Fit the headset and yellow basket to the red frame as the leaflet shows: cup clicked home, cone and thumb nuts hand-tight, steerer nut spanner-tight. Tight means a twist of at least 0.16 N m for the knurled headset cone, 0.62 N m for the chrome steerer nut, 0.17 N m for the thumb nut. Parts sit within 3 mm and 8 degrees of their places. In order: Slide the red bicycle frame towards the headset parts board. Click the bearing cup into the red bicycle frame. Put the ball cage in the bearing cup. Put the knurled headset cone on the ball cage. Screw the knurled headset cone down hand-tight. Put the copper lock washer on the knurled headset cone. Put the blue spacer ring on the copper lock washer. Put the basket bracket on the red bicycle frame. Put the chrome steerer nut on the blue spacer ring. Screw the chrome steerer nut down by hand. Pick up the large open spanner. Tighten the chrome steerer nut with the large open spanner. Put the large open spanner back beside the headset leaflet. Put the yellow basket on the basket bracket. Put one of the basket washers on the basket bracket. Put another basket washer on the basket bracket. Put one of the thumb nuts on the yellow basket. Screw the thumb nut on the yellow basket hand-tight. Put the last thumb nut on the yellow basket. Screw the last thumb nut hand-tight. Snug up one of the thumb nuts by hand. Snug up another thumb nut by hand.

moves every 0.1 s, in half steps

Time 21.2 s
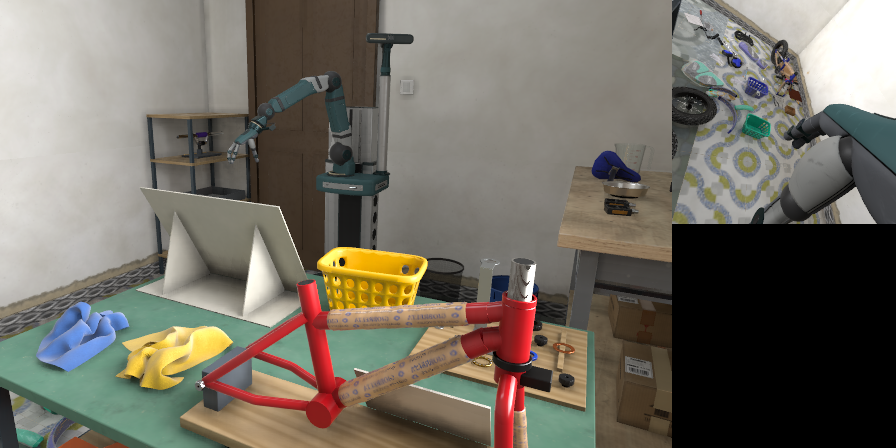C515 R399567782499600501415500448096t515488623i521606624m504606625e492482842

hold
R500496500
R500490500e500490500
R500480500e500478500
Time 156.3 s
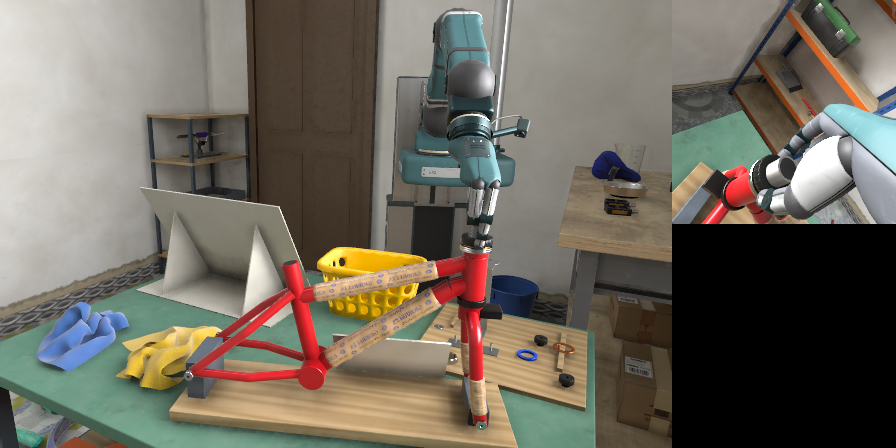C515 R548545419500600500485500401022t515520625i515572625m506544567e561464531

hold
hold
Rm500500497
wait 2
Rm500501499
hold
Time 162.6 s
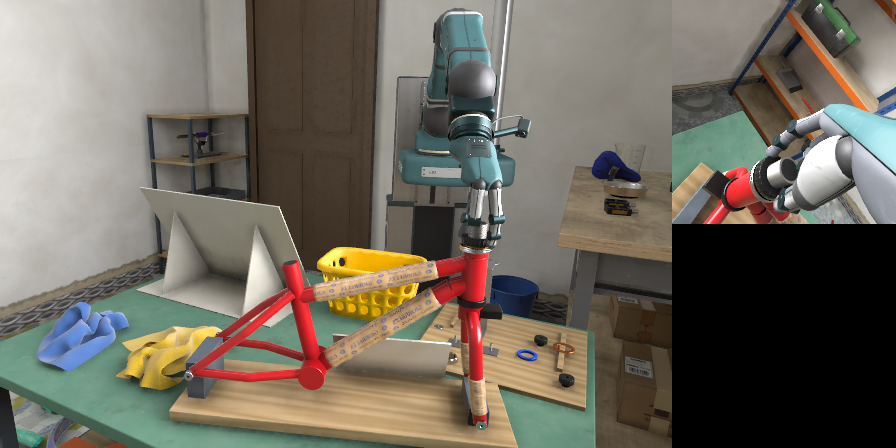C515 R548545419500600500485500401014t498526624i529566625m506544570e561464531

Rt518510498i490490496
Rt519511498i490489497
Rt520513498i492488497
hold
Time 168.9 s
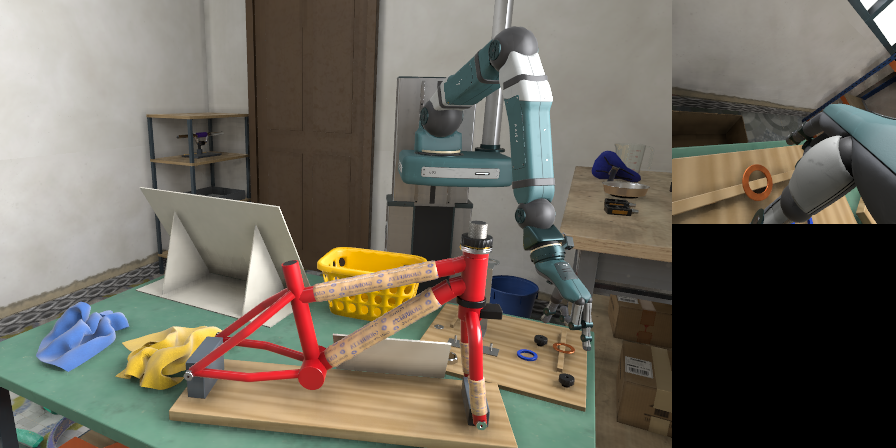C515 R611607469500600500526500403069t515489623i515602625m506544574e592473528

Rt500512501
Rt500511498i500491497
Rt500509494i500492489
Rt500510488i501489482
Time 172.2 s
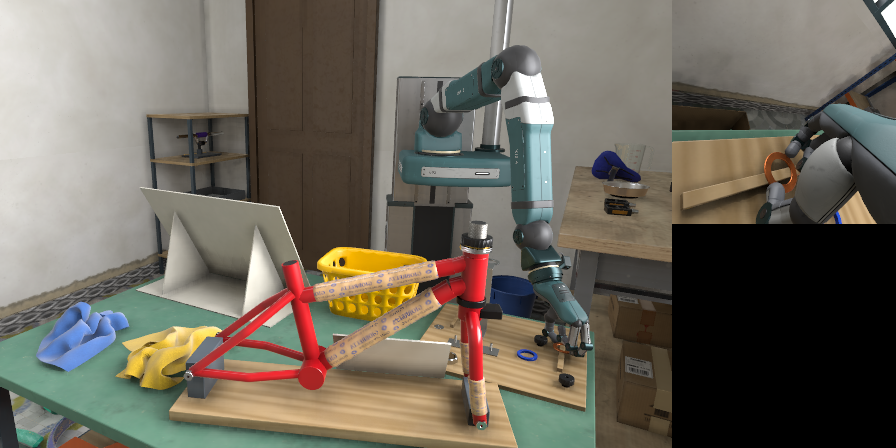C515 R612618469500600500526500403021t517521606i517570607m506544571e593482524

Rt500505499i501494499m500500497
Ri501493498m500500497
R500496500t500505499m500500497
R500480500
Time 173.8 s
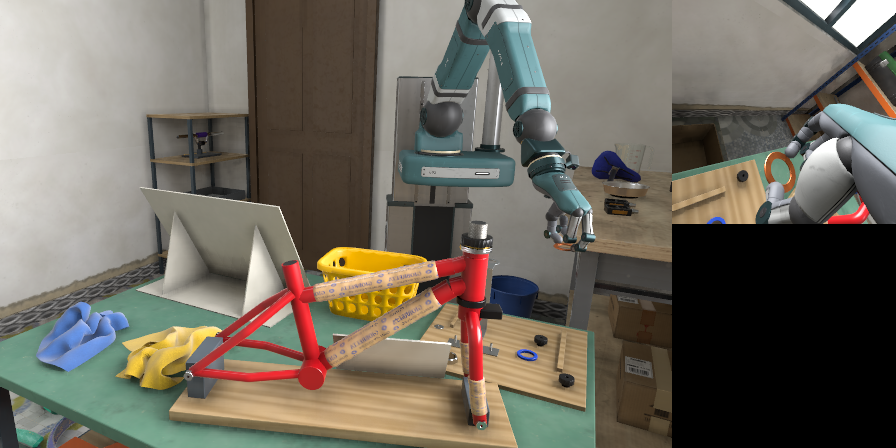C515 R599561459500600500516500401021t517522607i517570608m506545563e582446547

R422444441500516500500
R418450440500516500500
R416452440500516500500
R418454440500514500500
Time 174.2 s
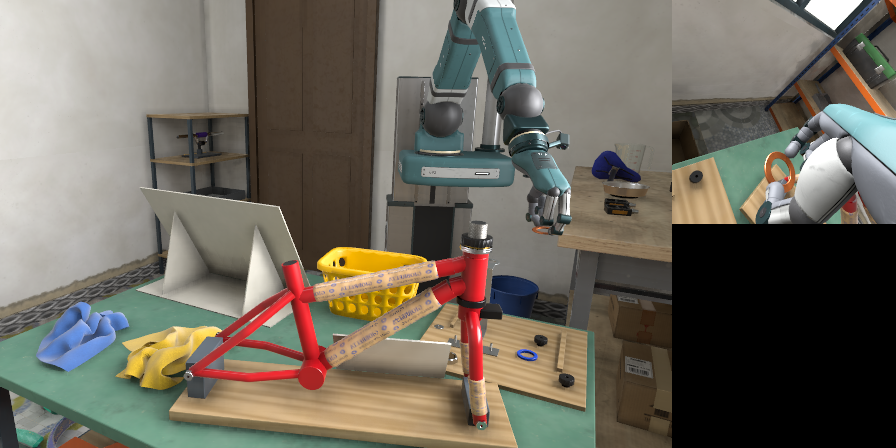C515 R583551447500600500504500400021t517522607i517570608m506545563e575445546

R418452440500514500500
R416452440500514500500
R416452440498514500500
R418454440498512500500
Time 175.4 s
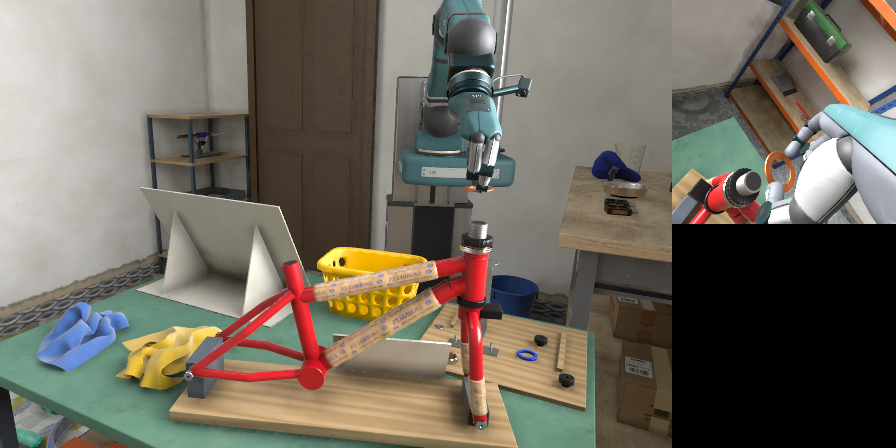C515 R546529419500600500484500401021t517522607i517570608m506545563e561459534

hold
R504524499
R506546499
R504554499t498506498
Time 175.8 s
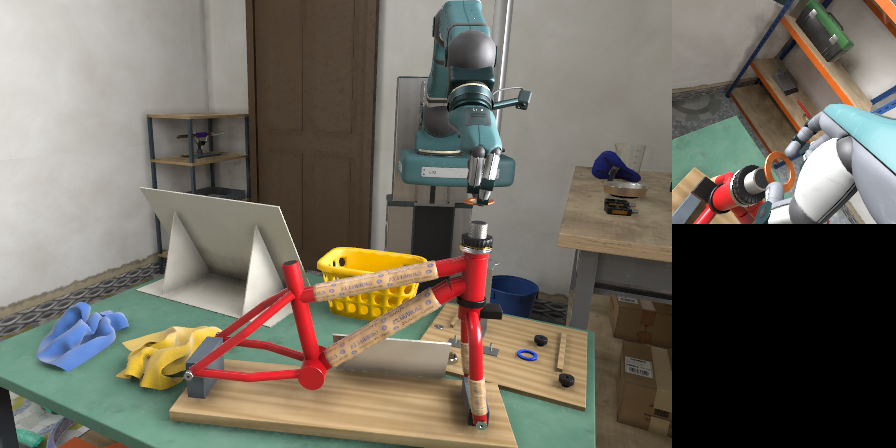C515 R547535419500600500485500401021t517522607i517570608m506545563e561460533

R502546500
R500528502
hold
R500502500
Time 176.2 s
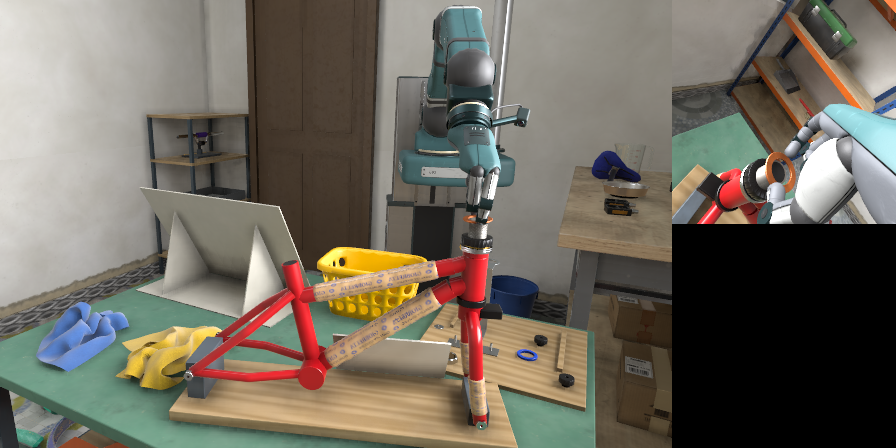C515 R547540419500600500485500401021t516522607i517570608m506545563e561462532

hold
hold
hold
R502500500
R502504500
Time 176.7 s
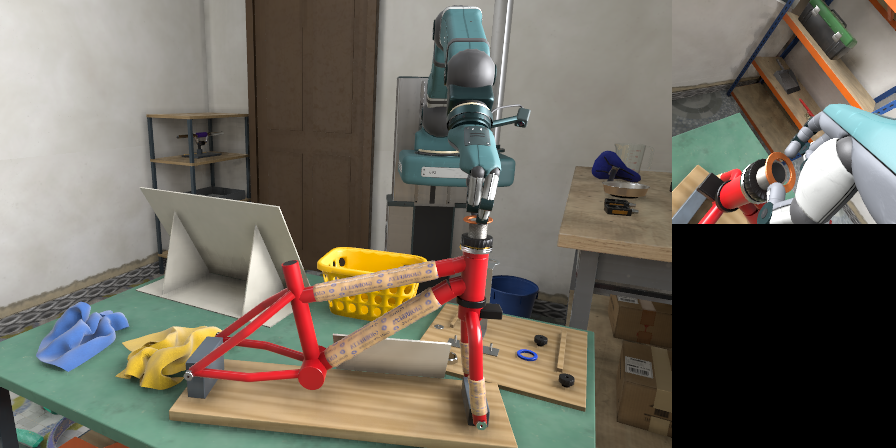C515 R547541419500600500485500401021t516522607i517570608m506545563e561462532

R500510500
R500512500
R500512500
R500500500
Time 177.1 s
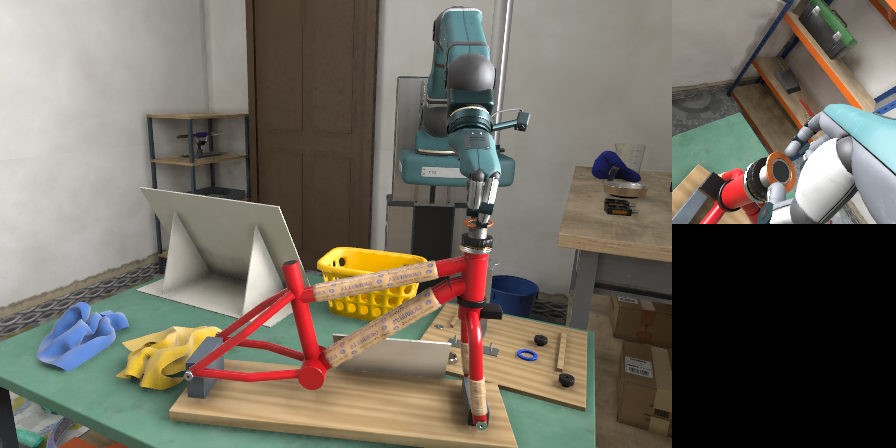C515 R548542419500600499485499401021t516522607i517571608m506545563e561463532

Rt500505498i501493498
hold
Rt501503499i501495499m500500502
hold
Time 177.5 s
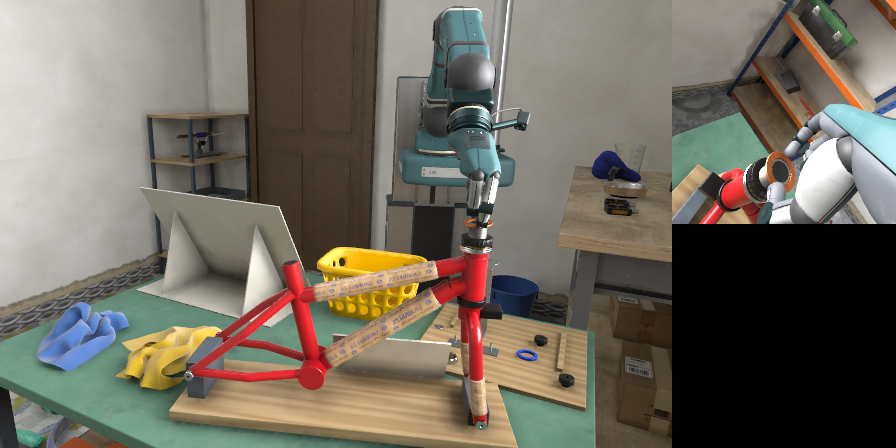C515 R547542419500600500485500401021t516522607i517570608m506545564e561463532

Rt500502499m500499504
R500498500
R500496500
R500492500
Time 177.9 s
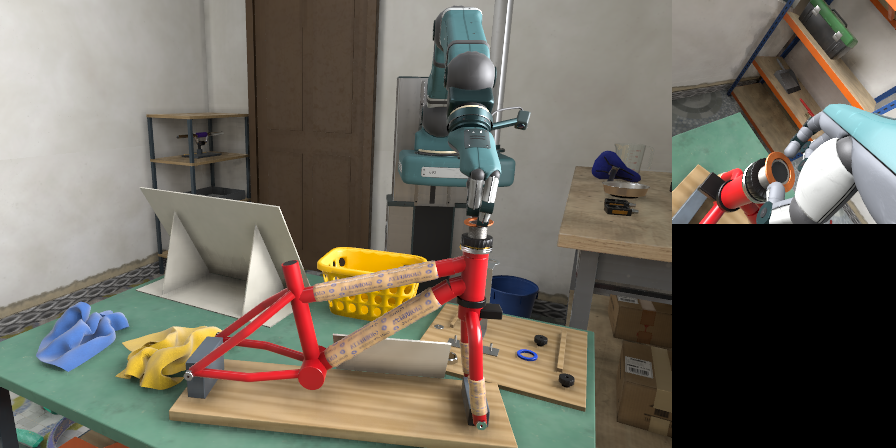C515 R547541419500600500485500401020t516522607i517570608m506544567e561462532

hold
hold
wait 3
R500502502
R500506502502498500500
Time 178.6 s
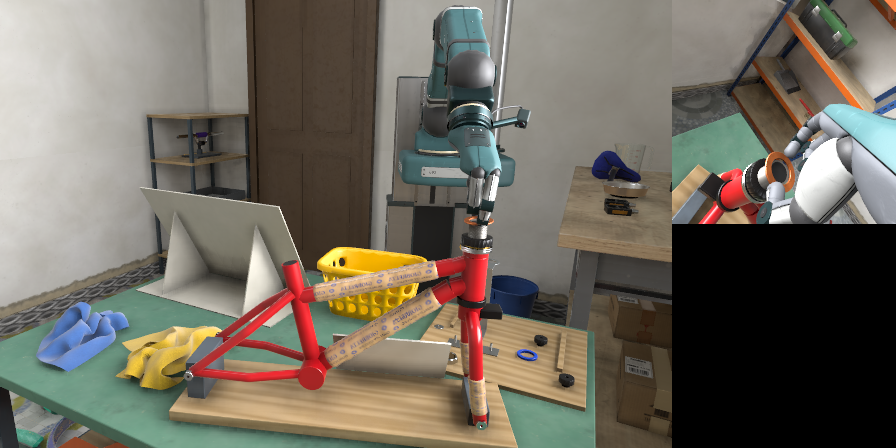C515 R548541419500600500485500401020t516522607i517570608m506544567e561462532

R500510502
R500512500500500500500
R500510500
R498510500
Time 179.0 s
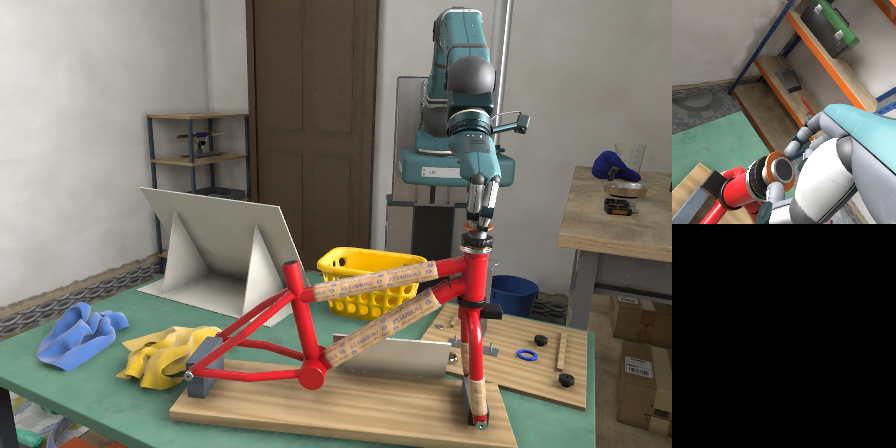C515 R548543420500600500485500401020t516522607i517570608m506544567e561463532

R498510500
R500510500
R500510500
R500510500
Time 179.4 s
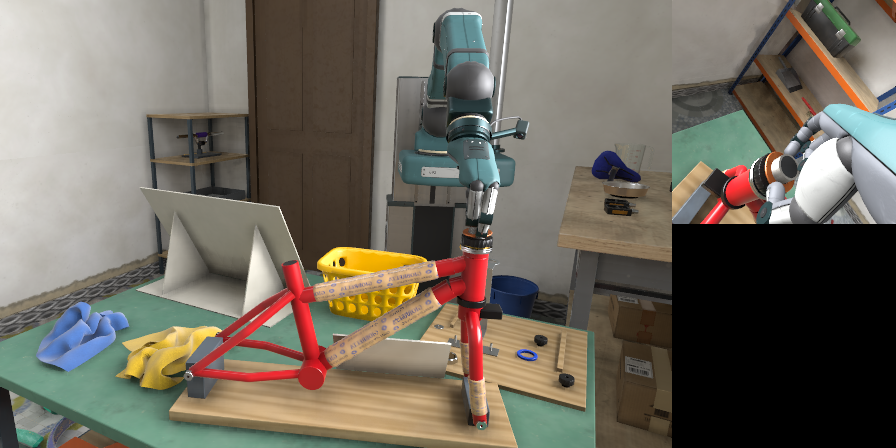C515 R547545420500600500485500401020t516522607i517570608m506544567e561464531

R500510500
hold
hold
Rt500502499i501497499
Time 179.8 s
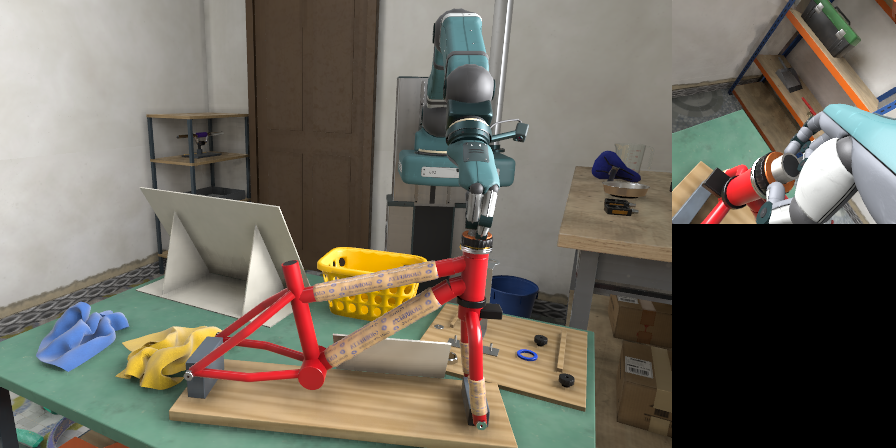C515 R547546419500600500485500401020t516522607i517570608m506544567e561464531

Rt500501500i500499500
Rt500498500i500502500
Rt499496500i499504500
Rt498494501i499508500m500500501
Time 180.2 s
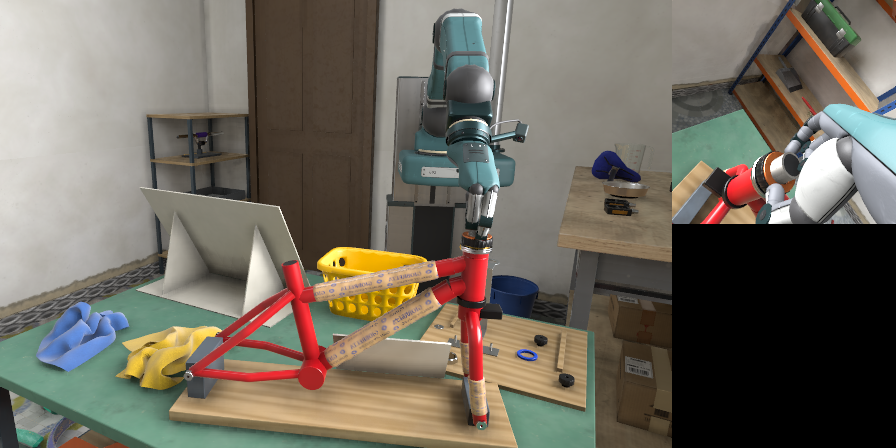C515 R547546420500600500485500401024t516519607i517572608m506544567e561464531

Rt499495501i498509500m500500504
Rt500497500i499505499m500500505
Ri500501499m500500505
R500494500m500499504
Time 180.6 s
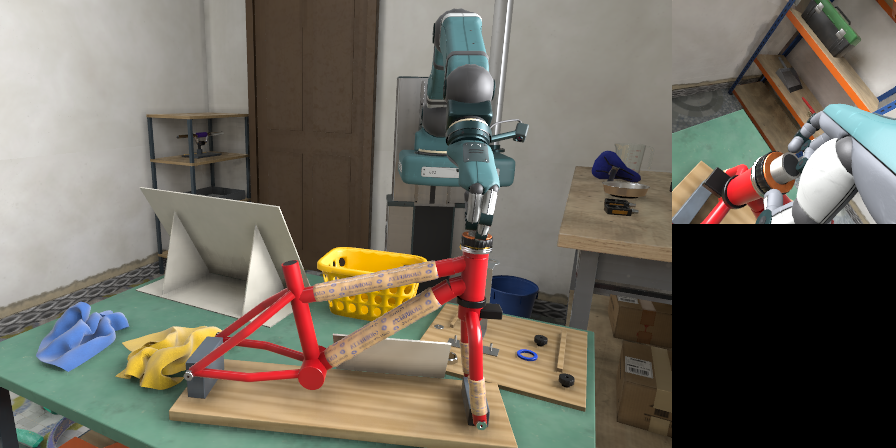C515 R547546420500600500485500401030t516516607i516579607m506543571e561464531

R500476500i500499500m500500504
R508456507500498500500m500500503
R526444525500494502500m500501501
R544456546501490504500t500501500
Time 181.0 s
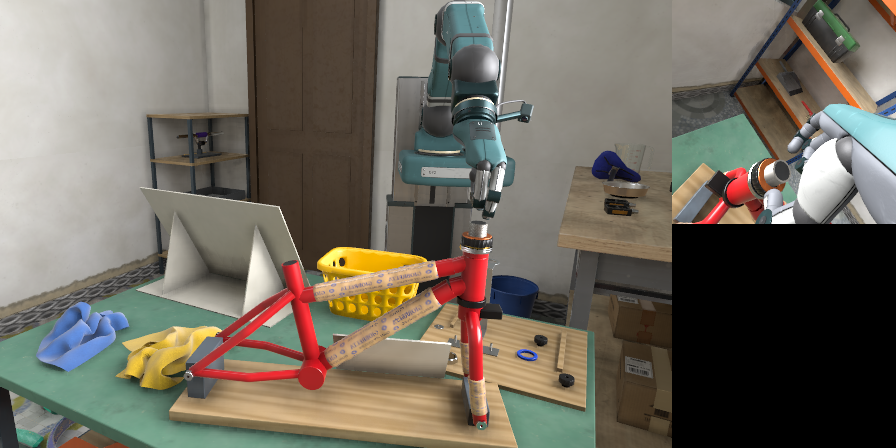C515 R551537423499600500488500401030t516516607i516578607m506544575e562459534

R557490559501486504500
R567522566501484504500
R572540569501482504500
R572542569501482504500i500499500
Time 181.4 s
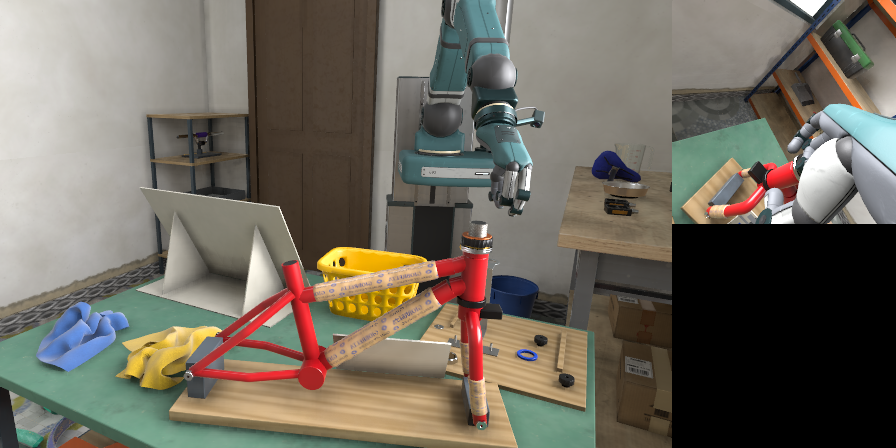C515 R564542437495600499500499400029t516516607i516578607m506544574e567449543

R572542571501482504500
R572542571501482504500
R570546569501480504500
R567552566501480504500
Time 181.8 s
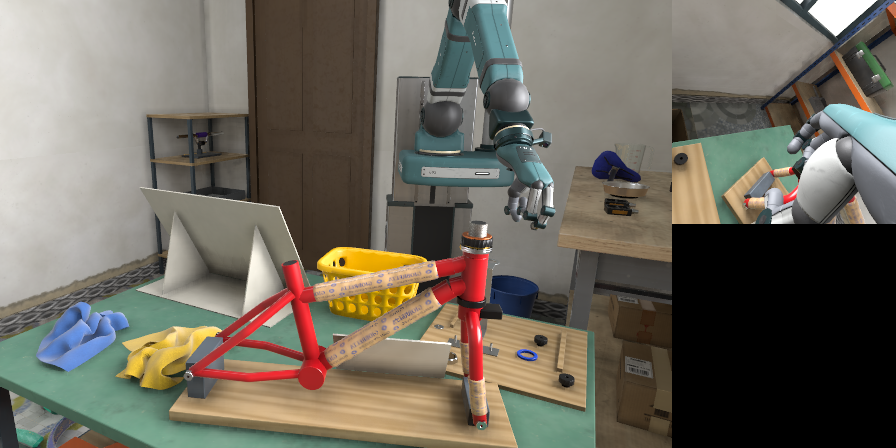C515 R578551451492600498513499401029t516516607i516577607m506544574e573444548

R564562560501482504500
R556572554501484504500
R546584543500486502500
R536594533500490502500
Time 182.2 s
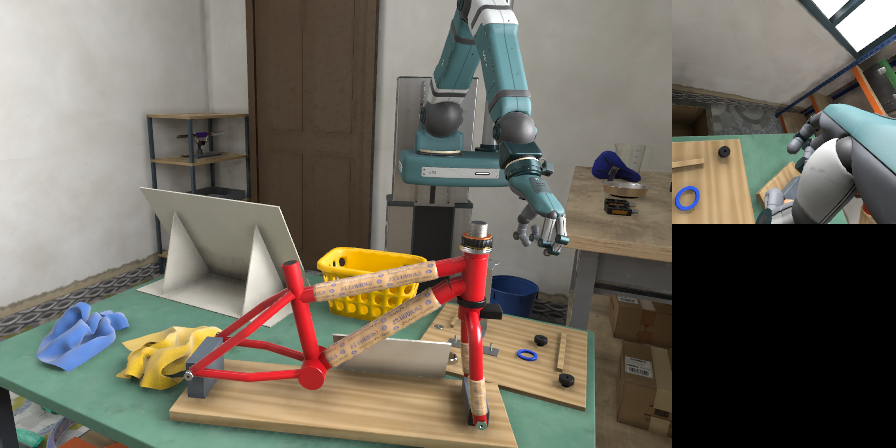C515 R589567462490599497524500403029t516517607i516577607m506544574e577445547

R525600521
R517604513500496500500
R509606506
R503606504
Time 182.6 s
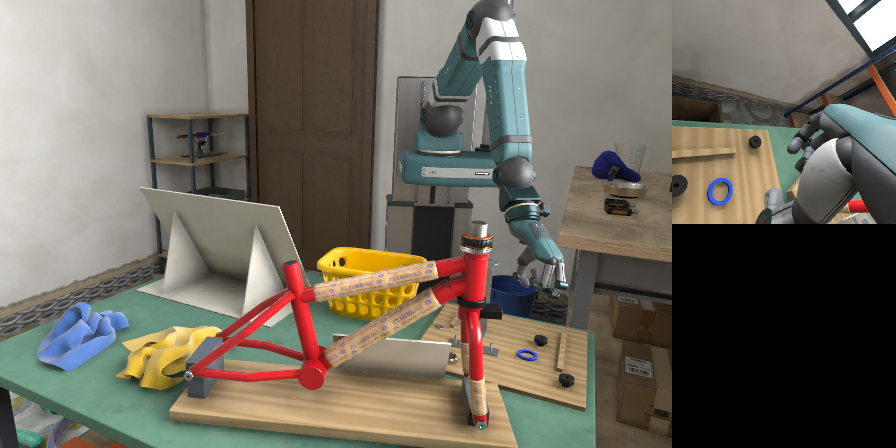C515 R591589464489599497527500404029t516517607i516577607m506544574e580457536

R500602500500500500500
R500592500
R500572500
R500548502
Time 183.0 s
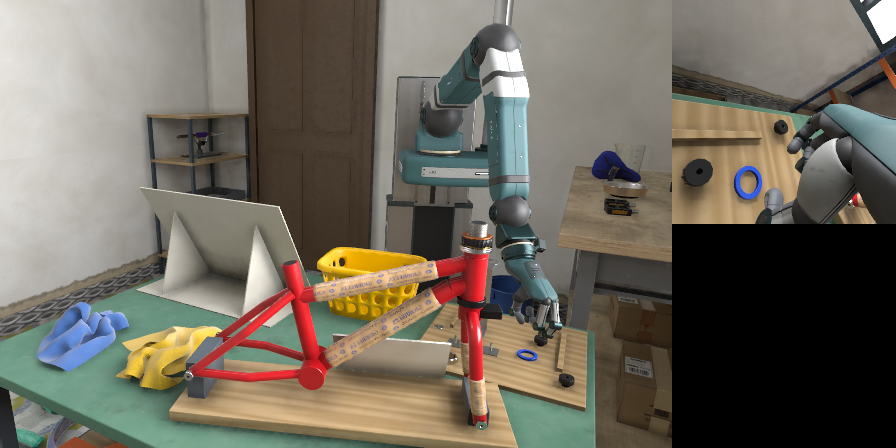C515 R591607464489599498527500404029t516517607i516577607m506544574e581472526

R500522502
hold
hold
R500514500
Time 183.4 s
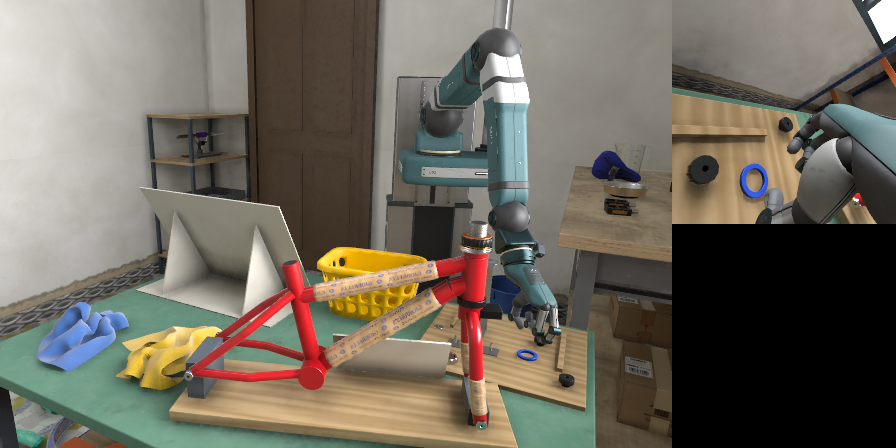C515 R592609464490599497527500404029t516517607i516577607m506544574e582474525

R500530500
R500542500
R500542502
R500536502
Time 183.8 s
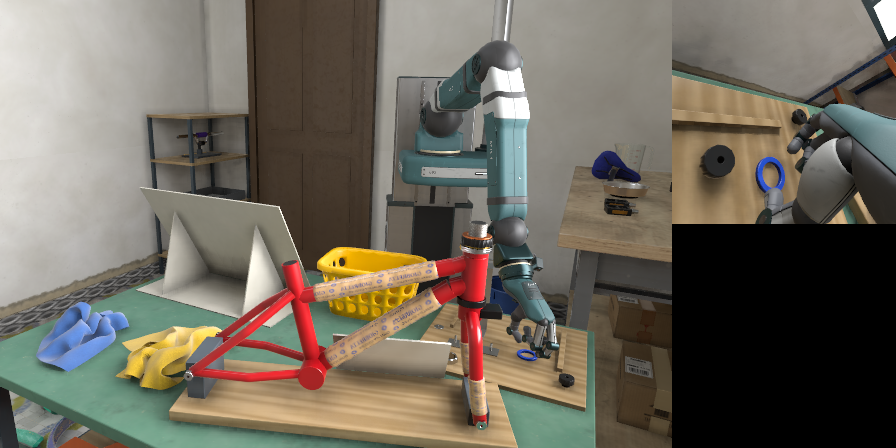C515 R592617464490599498527500404029t516517607i516577607m506544574e582480523

R500528500
R500516500
hold
hold
Rt501506499i500495500
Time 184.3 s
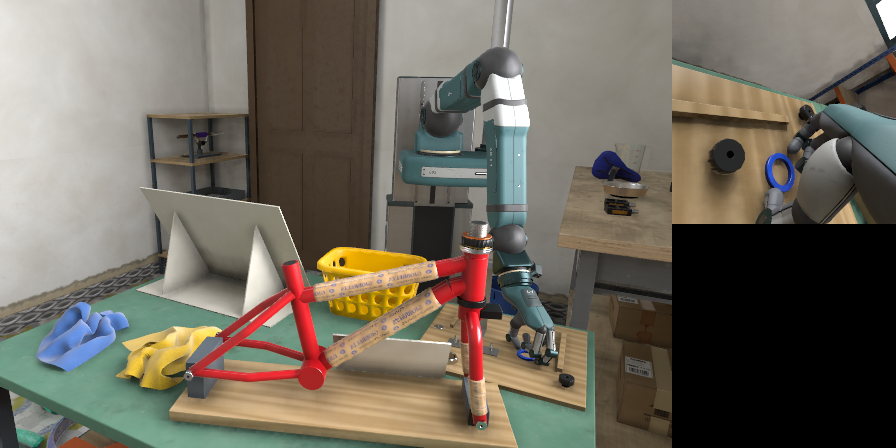C515 R592620464490599497527500404029t516517607i516577607m506544574e582484521

hold
Ri501495500
R500500500i501495500
Ri500495500
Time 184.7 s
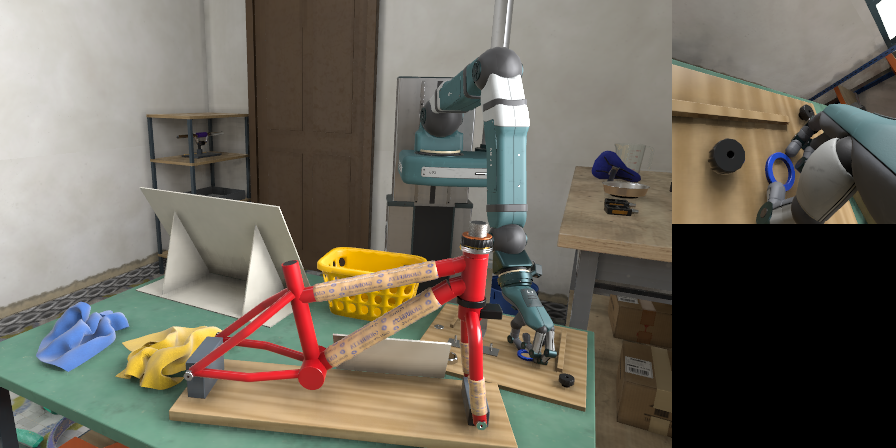C515 R592620464490599497527500404020t516522606i517571607m506544574e582484521

Rt500501500i500495500
Rt500498500i500499500
Rt500501500i500498499m500500498
Rt500504499i501496498m500500497
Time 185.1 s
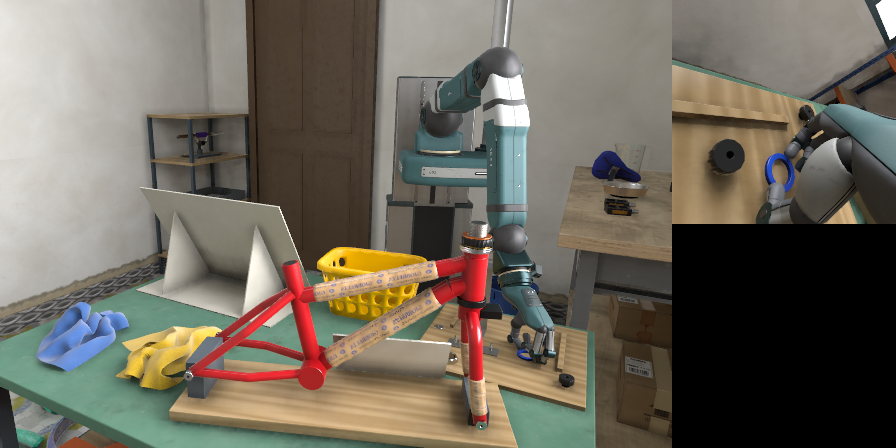C515 R592620464490599497527500404020t516521606i517569608m506544574e582484521

Rt500505499m500500497
Rt501507498i501493498m500500497
Rm500500497
Rm500500497
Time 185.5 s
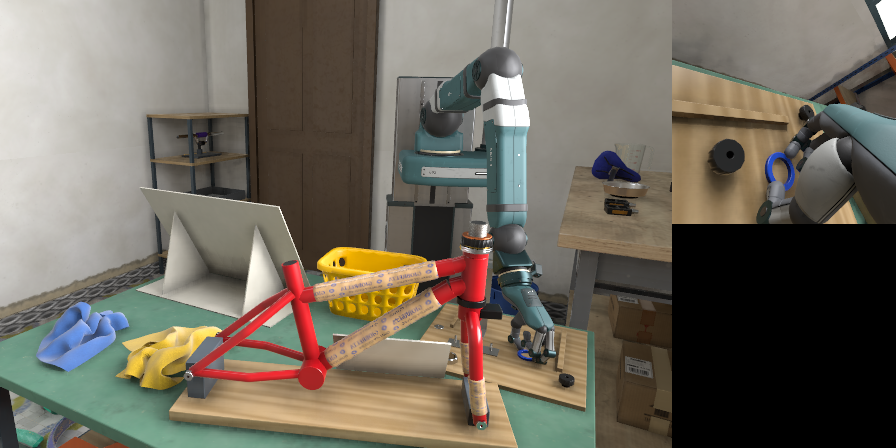C515 R592620464490599497527500404019t517523607i517569608m506544570e582484521

Rm500500497
hold
R500498500m500500497
R500484500
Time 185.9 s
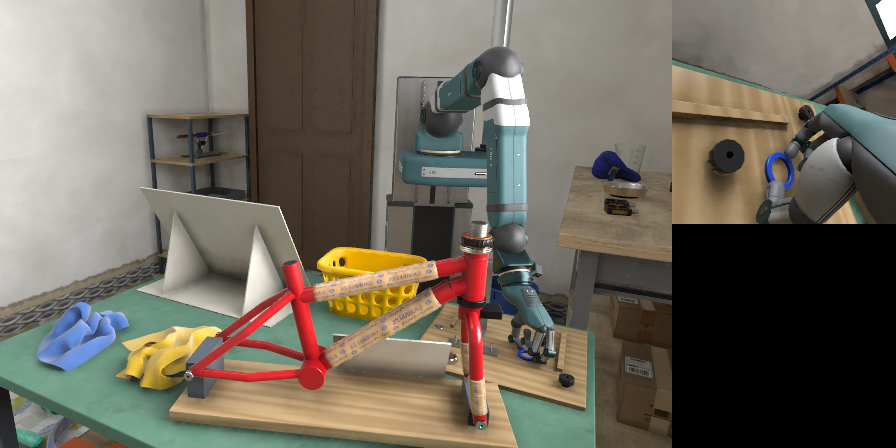C515 R592619464490599497527500404019t517523607i517569608m506544566e582484521

R500462500m500500497
R500432500
R500412500
R500398498t499506498i501492497m500501498
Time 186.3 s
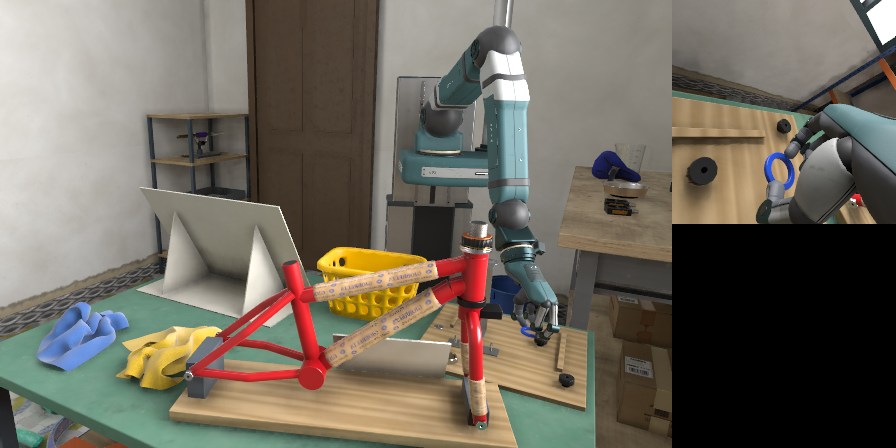C515 R592604464490599497527500404019t517523607i517569608m506544564e582473526

R500392498
R495390497
R490394492
R482396483502504500500
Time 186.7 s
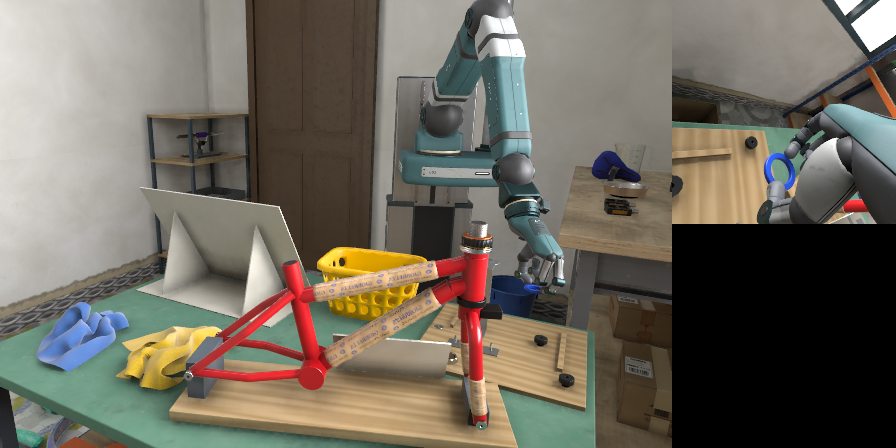C515 R590582463489599497526500403019t517523607i517569608m506545563e580456537

R474400473502506500500
R464404463500508500500
R454412455500510500500
R446422446500512500500
